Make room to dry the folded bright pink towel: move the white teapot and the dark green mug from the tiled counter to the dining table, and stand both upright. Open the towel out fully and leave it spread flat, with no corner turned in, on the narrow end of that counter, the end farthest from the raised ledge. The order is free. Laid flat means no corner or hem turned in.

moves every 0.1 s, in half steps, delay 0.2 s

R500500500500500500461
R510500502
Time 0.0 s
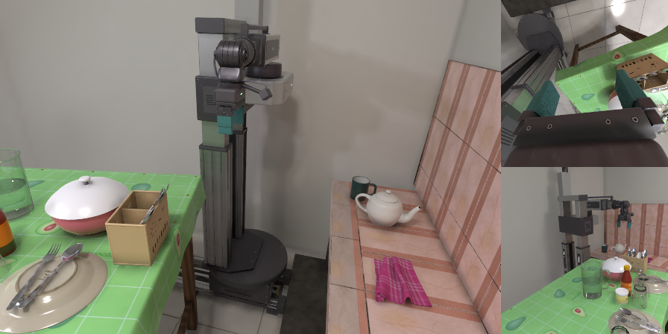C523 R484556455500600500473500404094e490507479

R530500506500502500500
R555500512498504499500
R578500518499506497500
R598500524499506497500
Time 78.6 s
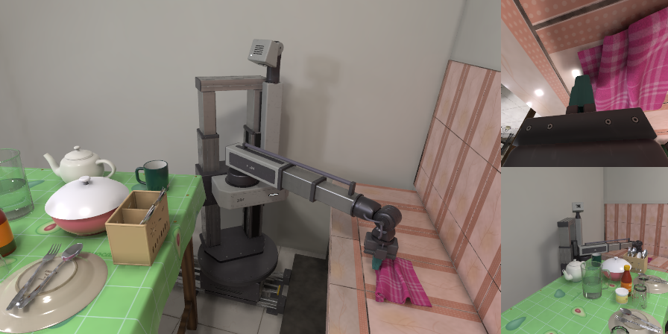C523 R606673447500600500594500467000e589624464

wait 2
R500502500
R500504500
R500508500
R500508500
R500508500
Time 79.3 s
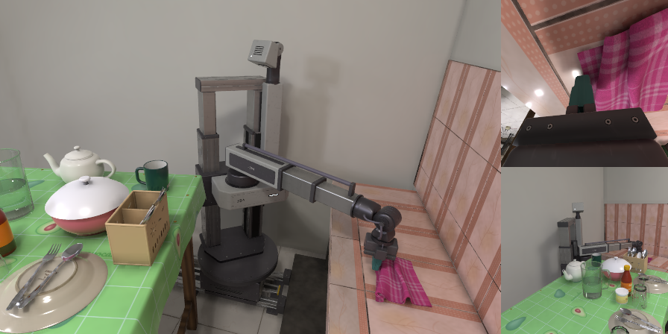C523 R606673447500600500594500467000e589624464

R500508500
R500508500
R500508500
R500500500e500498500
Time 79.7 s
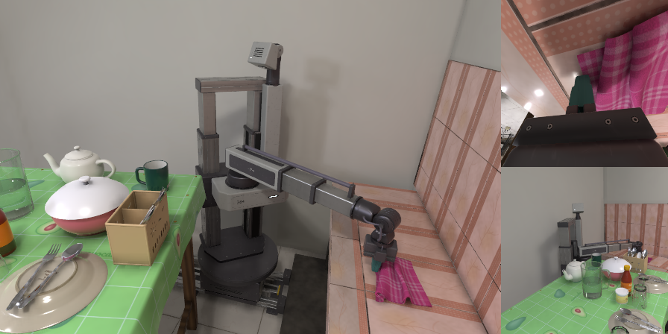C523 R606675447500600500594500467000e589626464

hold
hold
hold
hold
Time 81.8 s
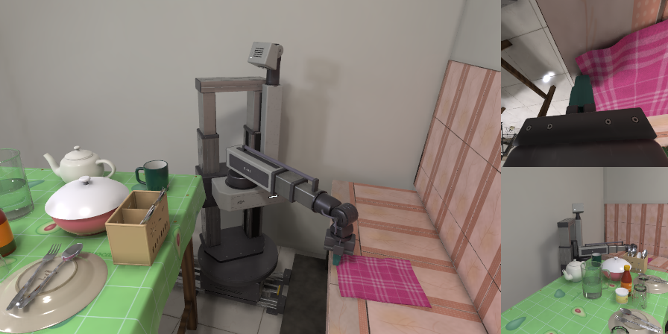C523 R575675454500600500594500467000e560626473

R500492500e501492498
R500482500e500480500
R500476500e500476500
R500482500e500484500
R500494500
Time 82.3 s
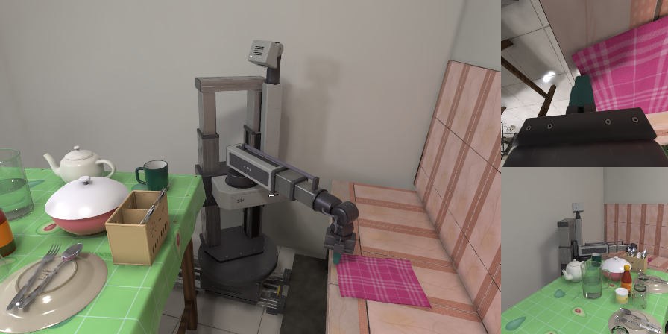C523 R575673454500600500594500467000e560625473

hold
hold
hold
R509500487500514500530
R519500469500530500500
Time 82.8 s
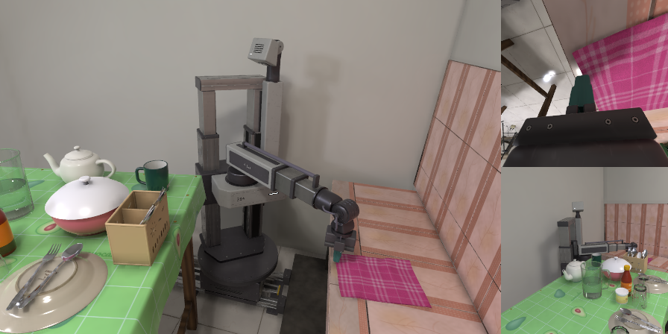C523 R575671454500600500594500467000e560622473

R530502453500546500500
R537500443500556500500
R542500436500560500500
R540500435498562499500
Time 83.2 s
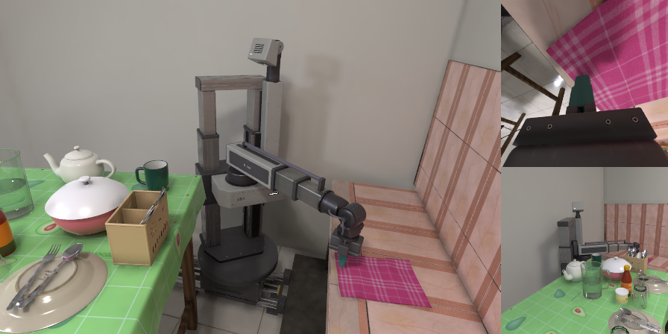C523 R580671447500600500583500444000e563622468

R540500435498562499500
R540500435498562499500
R540500435497562501500
R540500435499562502500
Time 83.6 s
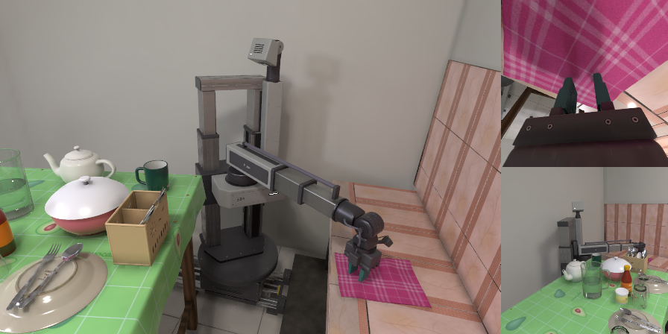C523 R588671433500600500551500414030e572622455

R540500435500562500500
R536500437498560499500
R529500447498550499500
R523500460497538501500
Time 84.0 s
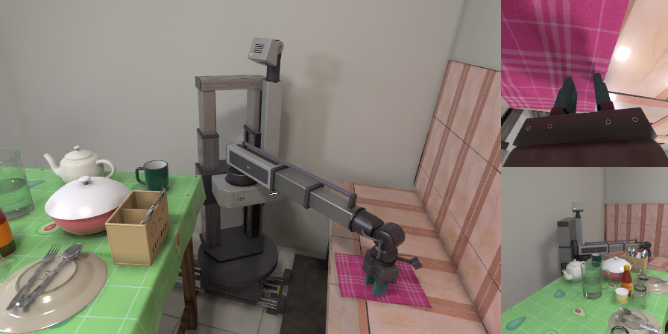C523 R596671421499600500513500401030e581622441

R512500479500522500500
R505500493500508500500
hold
hold
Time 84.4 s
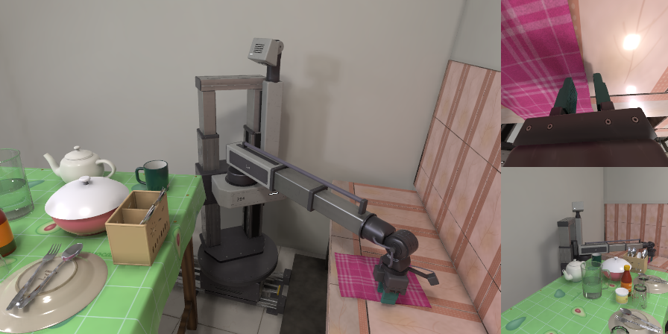C523 R601671413499600499484499401030e586622433

hold
R500500507
R501500513
R500500510
hold
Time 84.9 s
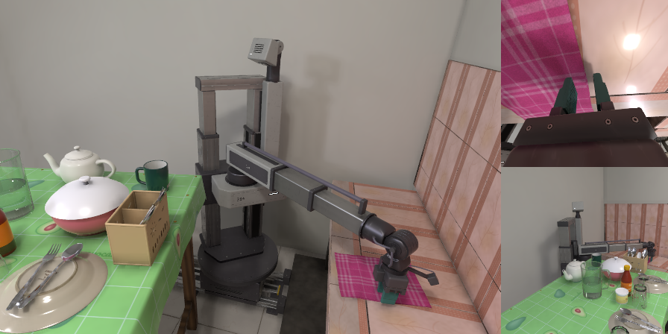C523 R601671413499600499484499401030e586622434

hold
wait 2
R499504502
R499514502e499514502
R500522500e500522500
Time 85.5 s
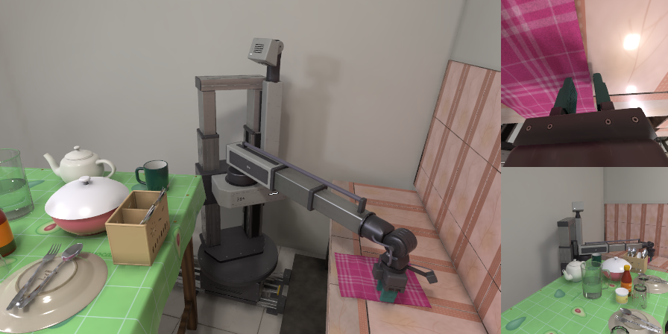C523 R601671414499600499484499401030e586622435

R501522498e500522500
hold
hold
R500500500
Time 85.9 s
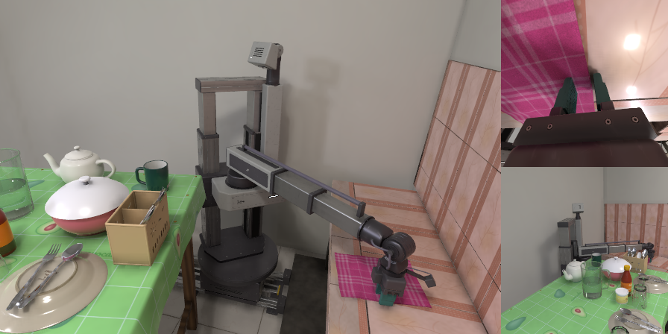C523 R601675414499600499484499401030e586626435

hold
hold
R500500500500500500476
hold
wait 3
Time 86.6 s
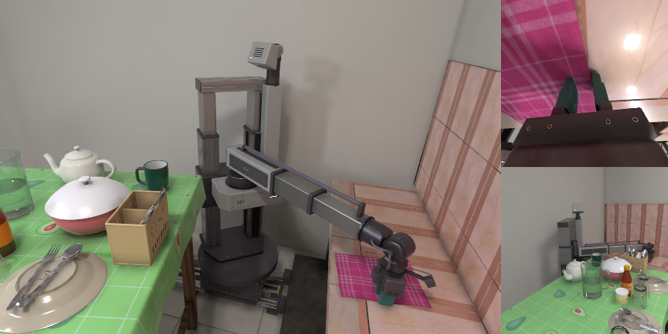C523 R601675414499600499484499401023e586626435

hold
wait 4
R500498500
R500490500e499490502
R500476500e500476500
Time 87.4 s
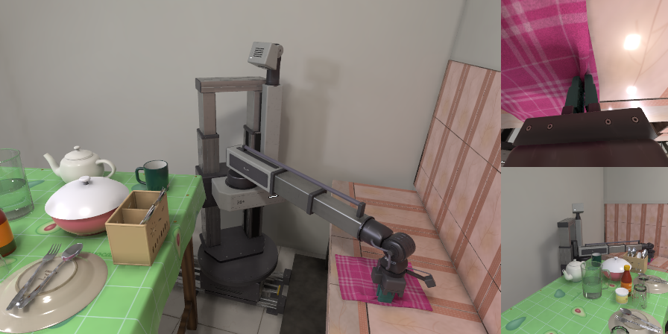C523 R601675414499600499484499401006e586626435

R500460500e499462502
R500446500e499454502
R500440500e499452502
R500442500e499454502
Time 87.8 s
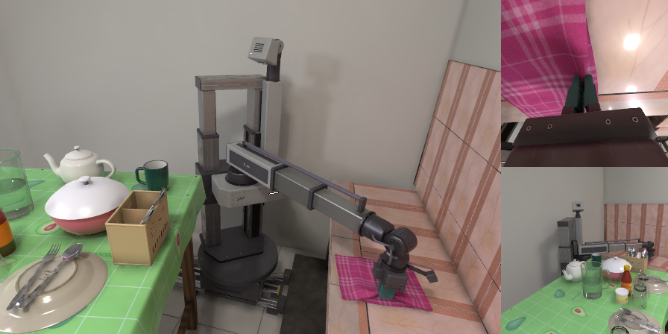C523 R601670414499600499484499401006e586622435

R500440500e499454502
R500440500e499454502
R500442500e499454502
R500442500e499454502
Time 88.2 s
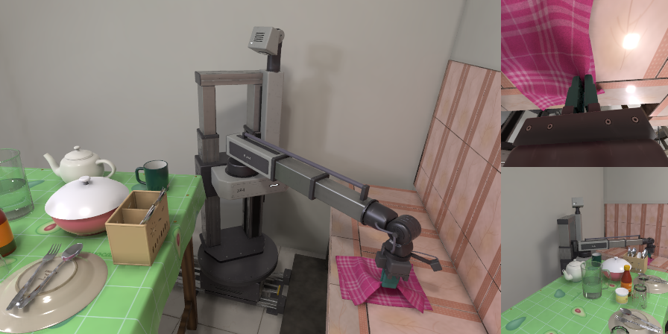C523 R601659414499600499484499401006e586611435

R500448500e499454502
R500460500e500460500
R500478500e500478500
hold
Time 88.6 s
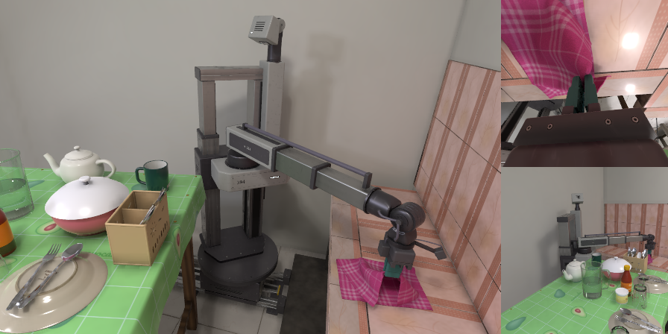C523 R601649414499600499484499401006e586602435

hold
hold
hold
hold
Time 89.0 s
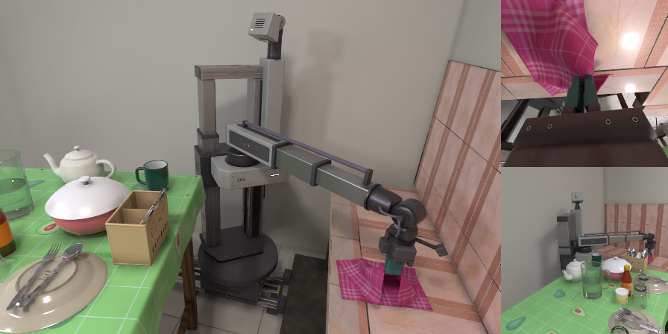C523 R601647414499600499484499401006e586599435

hold
hold
hold
hold
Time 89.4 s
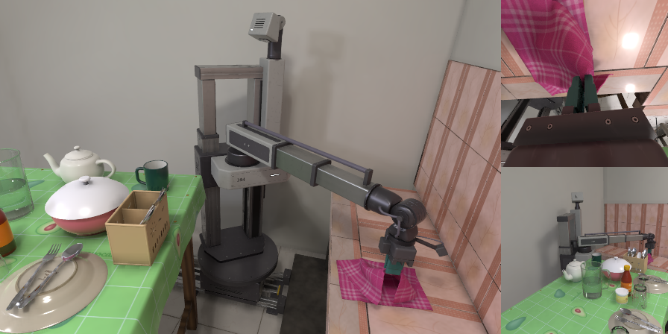C523 R601648414499600499484499401006e586599435

hold
hold
hold
hold
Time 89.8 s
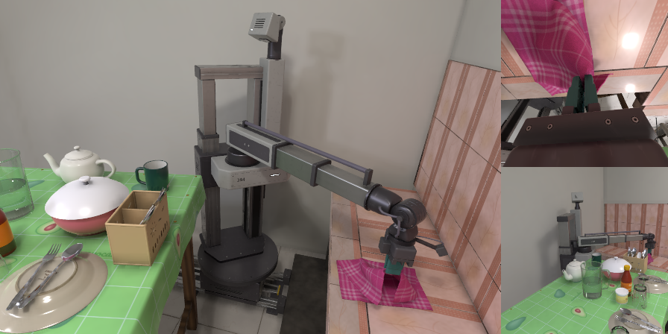C523 R601647414499600499484499401006e586599435

hold
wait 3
R499500502
R501500513
R502500528
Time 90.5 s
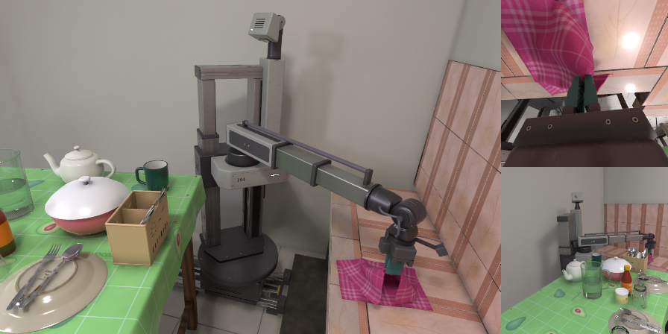C523 R601647414499600499484499401006e586599435

R506500548
R506500565
R509500579
R510500587503500499500
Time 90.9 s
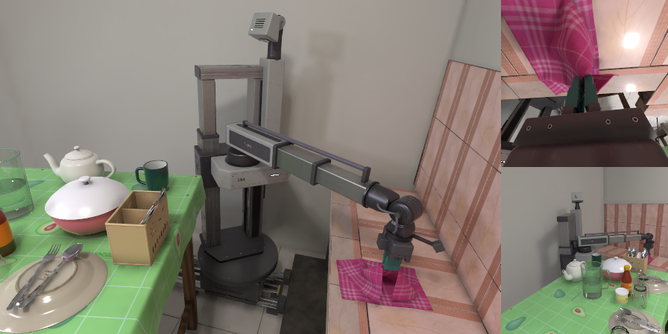C523 R601648418499600499484499401006e586599440

R514500592
R515500593
R517500592
R519500591
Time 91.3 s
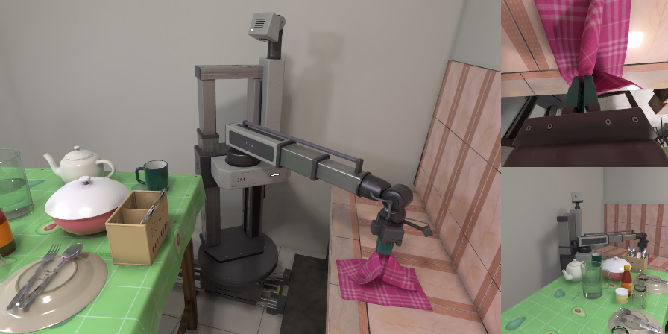C523 R603647438499600499484499401006e587599456

R523500589
R525500590503500499500
R526500589
R526500589
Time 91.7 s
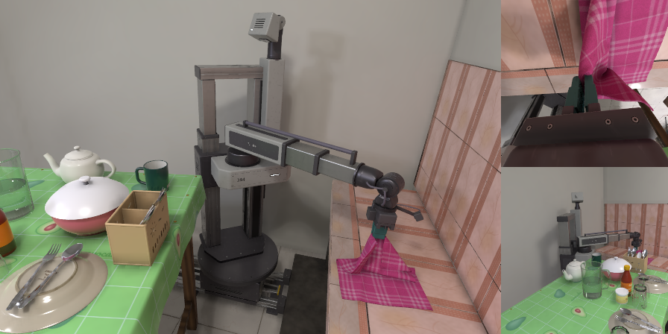C523 R607647457499600499484499401006e589599474

R529500588
R529500588
R527500580
R524500568
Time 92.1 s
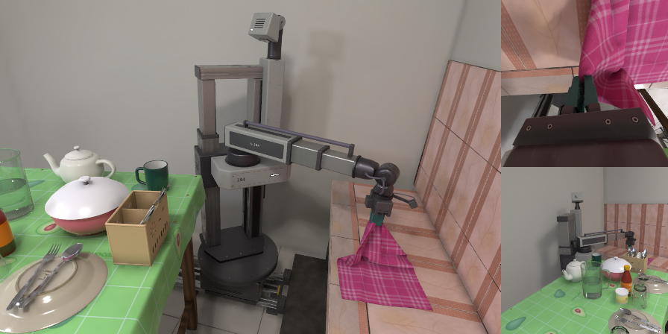C523 R613647476499600500484500401006e593599490

R521500551
R515500535
R507500517
hold
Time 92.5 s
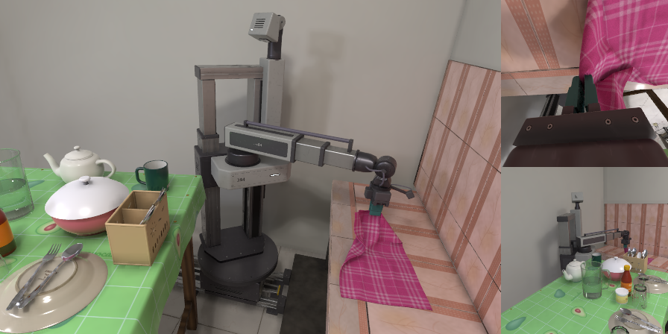C523 R618647490499600500484500401006e596599502

hold
hold
hold
hold
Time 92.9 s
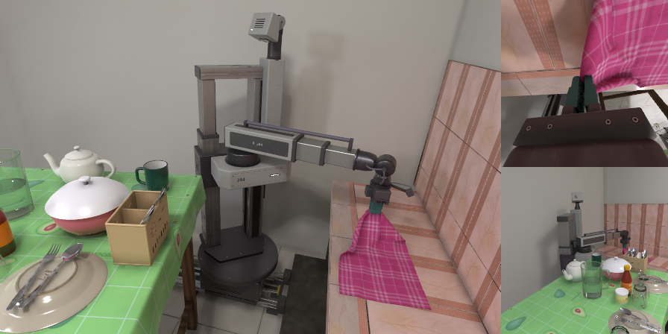C523 R619648492500600500484500401006e597599504

hold
hold
hold
hold
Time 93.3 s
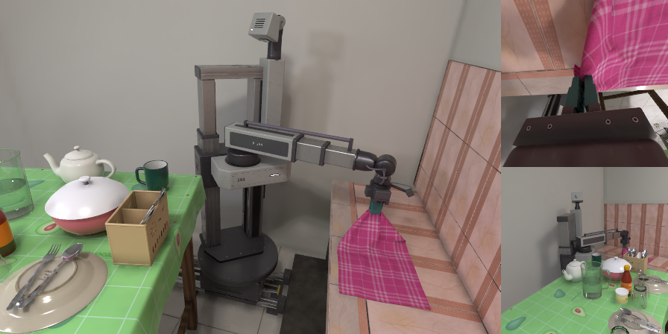C523 R619647492500600501484500401006e597599504

hold
hold
hold
hold
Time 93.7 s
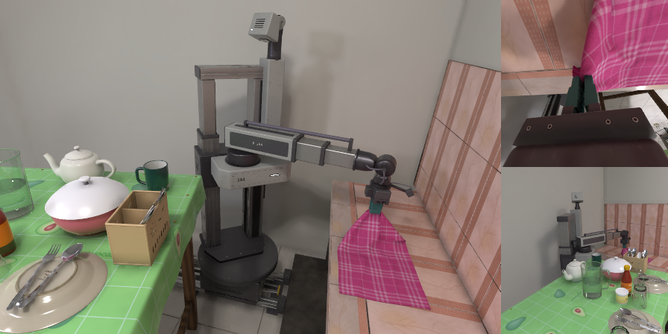C523 R619647492500600501484500401006e597599504

hold
hold
hold
hold
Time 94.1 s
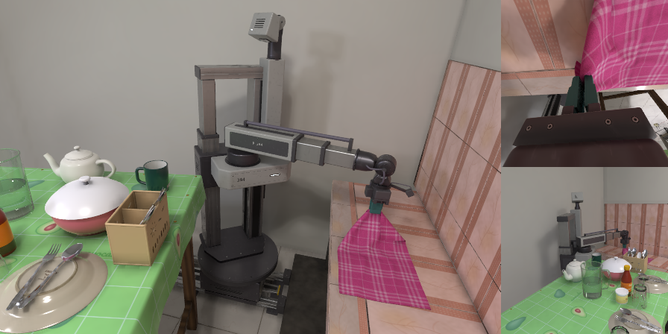C523 R619647492500600501484500401006e597599504

hold
hold
hold
hold
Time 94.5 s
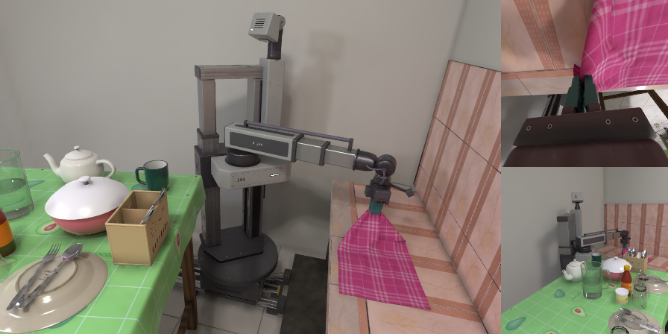C523 R619647492500600501484500401006e597599504

hold
hold
hold
R500510500e499510502
